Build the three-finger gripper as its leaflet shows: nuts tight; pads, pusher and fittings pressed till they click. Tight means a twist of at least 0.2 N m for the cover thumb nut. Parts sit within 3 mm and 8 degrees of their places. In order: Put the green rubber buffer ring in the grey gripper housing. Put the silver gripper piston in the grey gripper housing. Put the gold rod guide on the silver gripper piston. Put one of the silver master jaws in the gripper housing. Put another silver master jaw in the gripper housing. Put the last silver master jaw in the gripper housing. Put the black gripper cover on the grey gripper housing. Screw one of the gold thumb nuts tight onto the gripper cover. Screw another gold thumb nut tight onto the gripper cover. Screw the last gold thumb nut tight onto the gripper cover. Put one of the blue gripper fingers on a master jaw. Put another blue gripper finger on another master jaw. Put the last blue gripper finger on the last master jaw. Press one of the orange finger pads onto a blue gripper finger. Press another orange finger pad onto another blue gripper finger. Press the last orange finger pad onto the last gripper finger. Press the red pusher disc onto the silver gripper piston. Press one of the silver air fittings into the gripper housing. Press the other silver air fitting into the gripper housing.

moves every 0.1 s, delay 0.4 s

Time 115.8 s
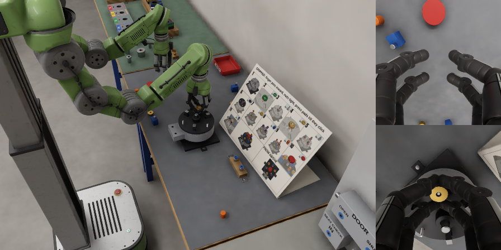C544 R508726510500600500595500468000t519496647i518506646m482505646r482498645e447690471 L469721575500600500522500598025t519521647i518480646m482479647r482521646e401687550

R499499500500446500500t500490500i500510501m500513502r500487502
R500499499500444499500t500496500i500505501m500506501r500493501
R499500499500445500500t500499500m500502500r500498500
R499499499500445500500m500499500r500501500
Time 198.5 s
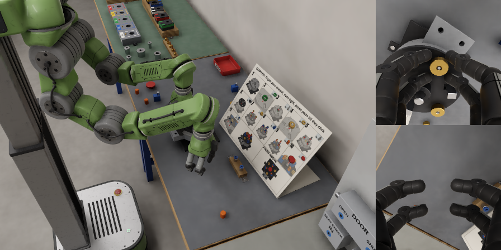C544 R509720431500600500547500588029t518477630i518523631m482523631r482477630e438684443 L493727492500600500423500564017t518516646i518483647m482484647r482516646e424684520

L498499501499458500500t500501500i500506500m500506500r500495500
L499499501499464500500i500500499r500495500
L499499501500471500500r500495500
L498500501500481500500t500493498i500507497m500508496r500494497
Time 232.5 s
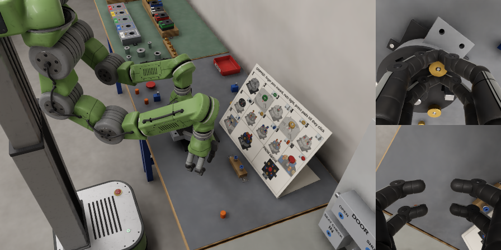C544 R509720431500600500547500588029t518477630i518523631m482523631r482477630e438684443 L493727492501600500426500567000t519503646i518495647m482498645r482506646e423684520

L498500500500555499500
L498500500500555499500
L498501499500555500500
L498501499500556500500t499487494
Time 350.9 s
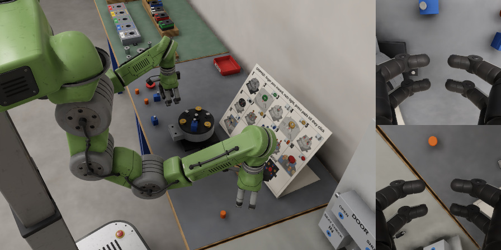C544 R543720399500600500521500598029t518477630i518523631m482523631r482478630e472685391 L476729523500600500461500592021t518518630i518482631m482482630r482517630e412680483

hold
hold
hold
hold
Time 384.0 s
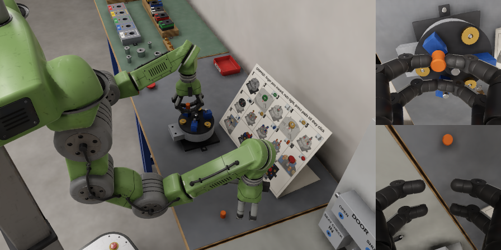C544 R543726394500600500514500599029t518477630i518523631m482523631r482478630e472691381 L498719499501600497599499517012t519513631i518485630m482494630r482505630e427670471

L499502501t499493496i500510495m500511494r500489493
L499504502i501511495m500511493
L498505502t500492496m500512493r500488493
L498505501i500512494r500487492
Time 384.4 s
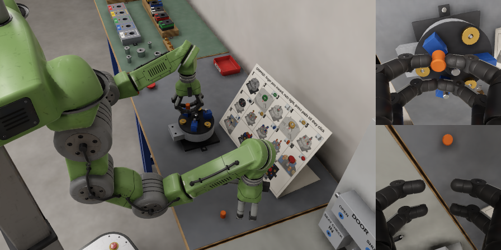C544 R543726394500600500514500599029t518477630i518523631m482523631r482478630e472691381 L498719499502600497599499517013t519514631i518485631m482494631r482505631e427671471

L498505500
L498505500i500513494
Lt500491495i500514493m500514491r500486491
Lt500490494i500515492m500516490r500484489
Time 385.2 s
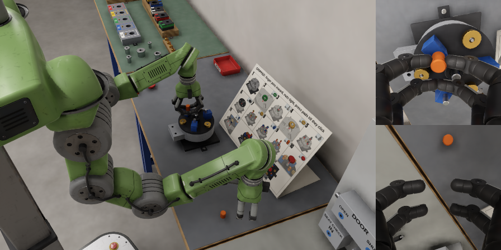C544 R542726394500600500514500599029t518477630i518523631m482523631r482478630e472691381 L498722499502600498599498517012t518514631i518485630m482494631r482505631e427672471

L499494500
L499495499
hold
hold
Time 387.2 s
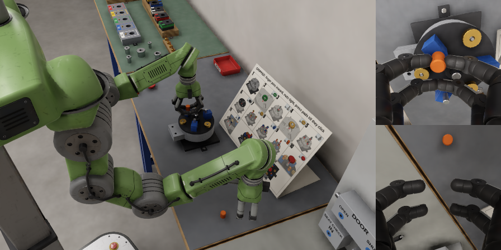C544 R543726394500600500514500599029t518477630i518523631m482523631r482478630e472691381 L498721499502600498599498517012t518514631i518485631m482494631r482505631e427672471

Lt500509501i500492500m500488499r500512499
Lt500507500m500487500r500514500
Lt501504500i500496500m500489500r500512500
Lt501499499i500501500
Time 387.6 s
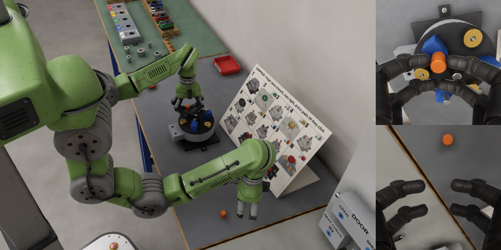C544 R543726394500600500514500599029t518477630i518523631m482523631r482478630e472691381 L498722499502600497599499517017t518516631i518483631m482492631r482507631e427672471

hold
Lt500498500
L499495500501500501500
L500488501502500501500
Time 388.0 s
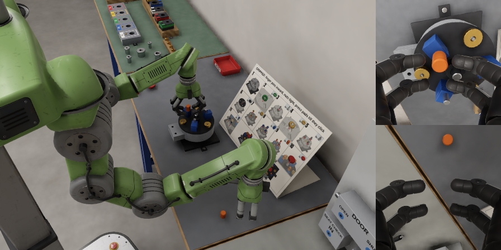C544 R543726394500600500514500599029t518477630i518523631m482523631r482478630e472691381 L498722499502600497599499517031t518523631i518476631m482480631r482520631e426672471

L497483506502500501500
L490481513
L483484525
L477490536
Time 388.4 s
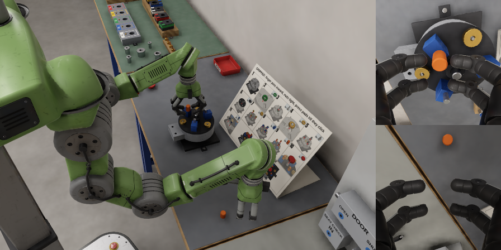C544 R543726394500600500514500599029t518477630i518523631m482523631r482478630e472691381 L498721499501600498599499517026t519521631i518479631m482479631r482521631e427672471

L472496544
L470498546
L468500545
L468503542501501501500
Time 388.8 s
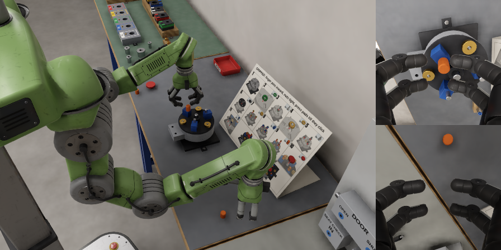C544 R543726394500600500514500599029t518477630i518523631m482523631r482478630e472691381 L494714506501600499599499517026t518521631i518479631m482479631r482521631e426668473

L466509540
L465514538
L463519536
L462522533
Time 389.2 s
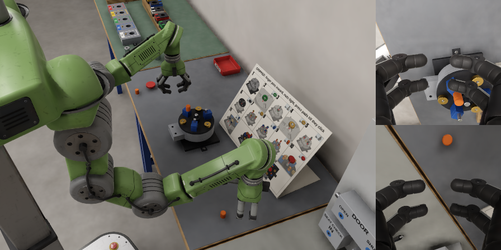C544 R543726394500600500514500599029t518477630i518523631m482523631r482478630e472691381 L481714525501600499599500517026t518521631i518479631m482479631r482521631e421667480

L462524531
L462525528
L463526527
L462529525
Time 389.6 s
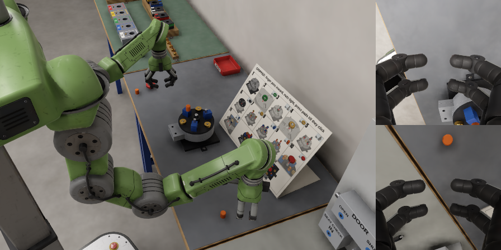C544 R542726394500600500514500599029t518477630i518523631m482523631r482478630e472691381 L467720540500600499599500516026t518521631i518479631m482479631r482521631e415669485

L464528523
L468524519
L474518514
L481513509
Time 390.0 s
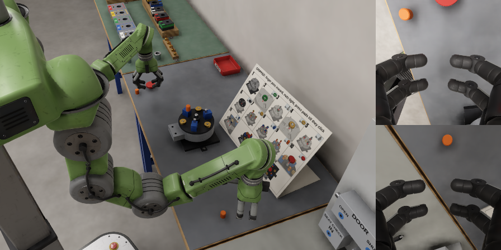C544 R542726394500600500514500599029t518477630i518523631m482523631r482478630e472691381 L451731552500600499599500516026t518521631i518479631m482479631r482521631e408674489

L489507506
hold
L499500500
hold
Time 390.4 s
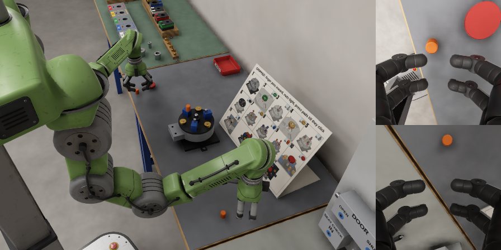C544 R542726394500600500514500599029t518477630i518523631m482523631r482478630e472691381 L439741560500600499599500516026t518521631i518479631m482479631r482521631e403677492

hold
hold
hold
L500499499
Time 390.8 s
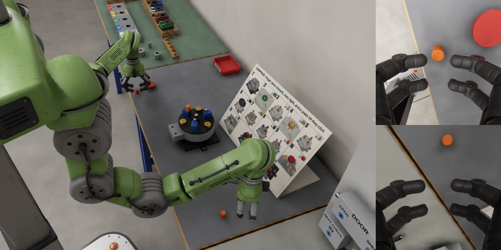C544 R542726394500600500514500599029t518477630i518523631m482523631r482478630e472691381 L437742561500600500599500516026t518521631i518479631m482479631r482521631e402678493

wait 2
L499499499
hold
L499500499t500502500i500499500m500499500r500501500
L498504498
L498509497
L498513496m500499500r500501500
L498515497
L499513499
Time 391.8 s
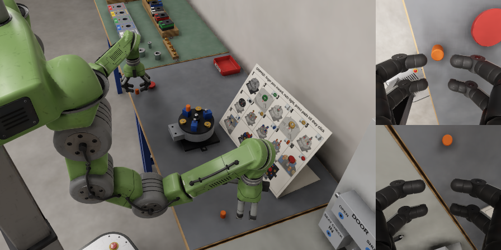C544 R542726394500600500514500599029t518477630i518523631m482523631r482478630e472691381 L438743561500600500599500516027t518522631i518478631m482479631r482521631e402678492

L499509500
L500503500500501499500
hold
hold
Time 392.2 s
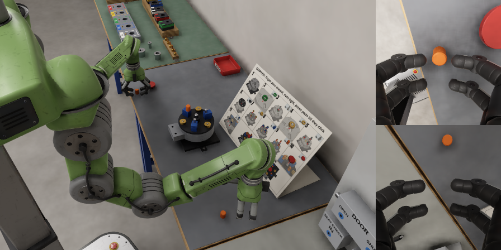C544 R542726394500600500514500599029t518477630i518523631m482523631r482478630e472691381 L437748560500600500599500516029t518523631i518478631m482478631r482522631e401680492

hold
Lt500494500i500505500m500505500r500495500
hold
Li500505500m500505500r500495500
Lt500497500i500505500m500505500r500494500
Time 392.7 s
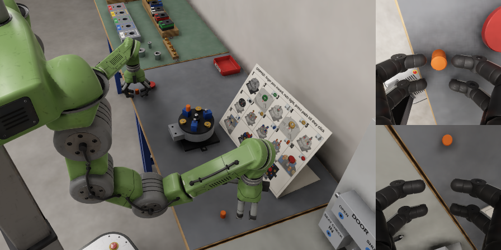C544 R542726394500600500514500599029t518477630i518523631m482523631r482478630e472691381 L437750560500600499599500515029t518523631i518478631m482477631r482522631e401680492

Li500505500m500505500r500495500
Lt500498500i500505500m500505500r500495500
Lt500502500i500500499m500505500r500494500
Lm500505500r500494500
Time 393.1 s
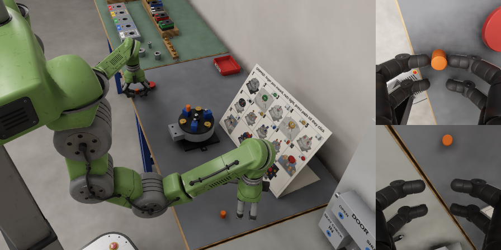C544 R542726394500600500514500599029t518477630i518523631m482523631r482478630e472691381 L437750560500600500599500515019t518517631i518483631m482482631r482518631e401680492

Lm500505500r500494499
Lm500505500r500494500
Lm500505500
Lt500497499i500501500m500501499r500499499
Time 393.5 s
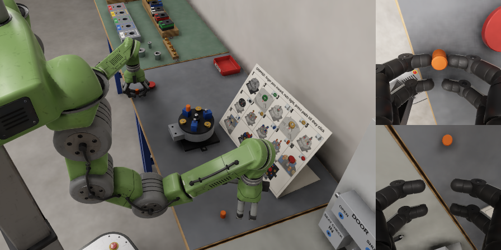C544 R542726394500600500514500599029t518477630i518523631m482523631r482478630e472691381 L437750560500600500599500515016t518517631i518485631m482488631r482512631e401680492

Lt500494498i500505498m500504497r500496497
Lt500493499i500504500m500504499r500498499
L499497499t500498500i500501500m500502499r500498499
L499492499t500497499i500504498m500505498r500495498
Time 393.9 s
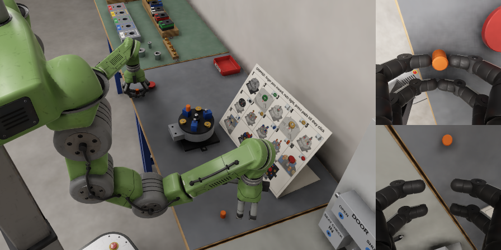C544 R542726394500600500514500599029t518477630i518523631m482523631r482478630e472691381 L437750560500600500599500515018t518518631i518484630m482492631r482506631e401680492

L503485497t500496497i500508495m500507495r500492495
L509479492t500495497i500509495m500508495r500491495
L517474485t500494497i500510496m500509495r500491495
L525469478
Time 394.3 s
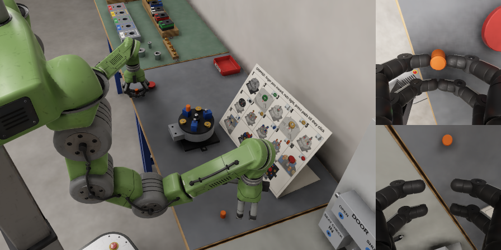C544 R542726394500600500514500599029t518477630i518523631m482523631r482478630e472691381 L437749560500600500599500515015t518515631i518484631m482493631r482506631e401680492

L532467472
L535469468500499500500
L537471467
L537469468
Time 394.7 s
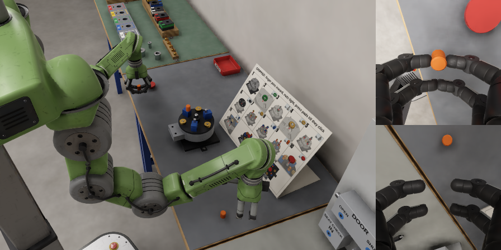C544 R542726394500600500514500599029t518477630i518523631m482523631r482478630e472691381 L442740556501600500599499515013t518514630i518485630m482494630r482505630e402679490

L537470467
L537473465
L536477462
L535478460
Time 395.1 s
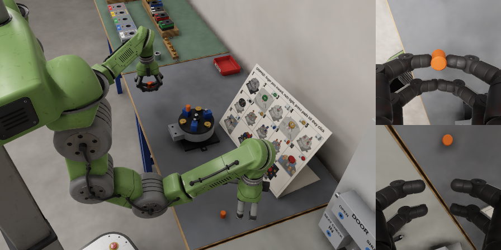C544 R542726394500600500514500599029t518477630i518523631m482523631r482478630e472691381 L455729545500600501599499516013t518514631i518486630m482494630r482505630e407676485

L534482457499500500500
L532488454
L530494452
L530496451
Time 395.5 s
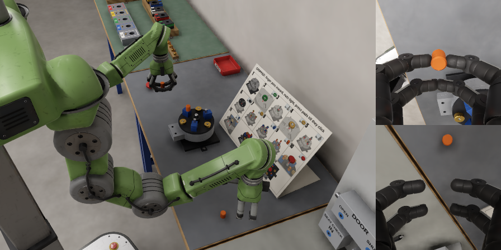C544 R542726394500600500514500599029t518477630i518523631m482523631r482478630e472691381 L473717529500600501599500516013t518514631i518486630m482494630r482505630e414671481

L529497451
L527499451
L524500454
L522499459
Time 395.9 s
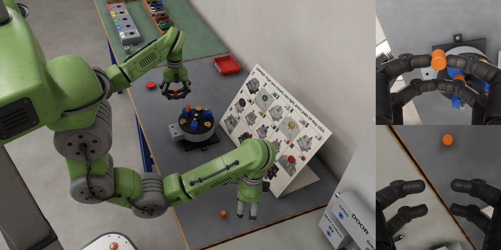C544 R543726394500600500514500599029t518477630i518523631m482523631r482478630e472691381 L487713510500600500599500516013t518514631i518486630m482494630r482505630e420669475

L518499467
L513500476
L508500486
L503499494
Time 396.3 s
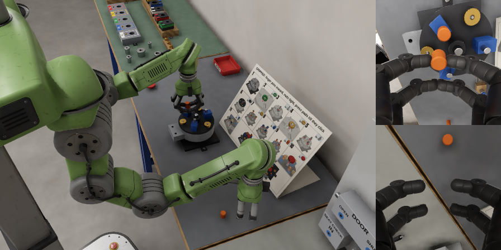C544 R543726394500600500514500599029t518477630i518523631m482523631r482478630e472691381 L499712490500600500599500516013t518514631i518486630m482494630r482505630e427669467

hold
hold
L498499501500499500500
hold
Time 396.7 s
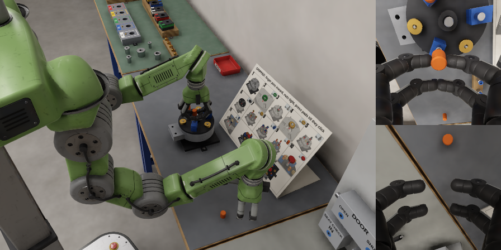C544 R543726394500600500514500599029t518477630i518523631m482523631r482478630e472691381 L505713481500600500599500516013t518514631i518486630m482494630r482505630e431668464

L499502500
L499507500
L498511500
L498511501
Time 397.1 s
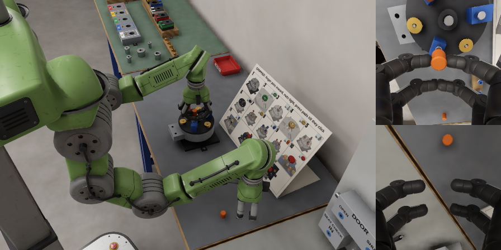C544 R542726394500600500514500599029t518477630i518523631m482523631r482478630e472691381 L505712481500600500599500517013t518514631i518486630m482494630r482505630e432668464

L498509501
L498508500
L498506500
Lt500494497m500509495r500491495
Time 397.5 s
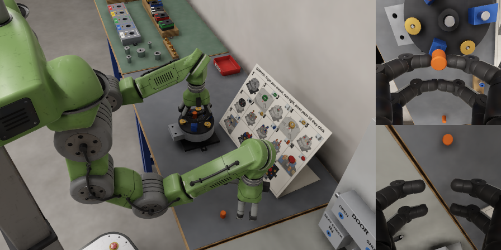C544 R543726394500600500514500599029t518477630i518523631m482523631r482478630e472691381 L505716481500600500598500517013t518514631i518486630m482494630r482505630e431669464

hold
hold
hold
hold
